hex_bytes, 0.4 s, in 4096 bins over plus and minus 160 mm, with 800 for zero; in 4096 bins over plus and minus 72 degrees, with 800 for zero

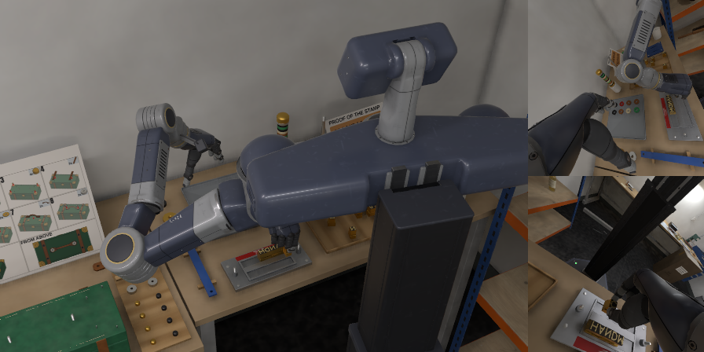R 66 1267 1166, 0 100 0, 41 0 -91, 4, tips 15 33 125, 16 59 126, 7 45 63, -10 43 56, -22 41 51. L -143 1042 1206, 0 100 0, -62 0 -79, 96, tips 15 12 123, 21 -106 124, 4 -106 125, -13 -107 122, -28 -104 102. Base. Camera 2147, 0 66 75, 100 0 0

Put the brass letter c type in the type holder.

8138119197F88007E5FFF8008008008008008008008008008008008008008008008037FA7FF800800800000800800800800800800800800800800800800800800800800800800
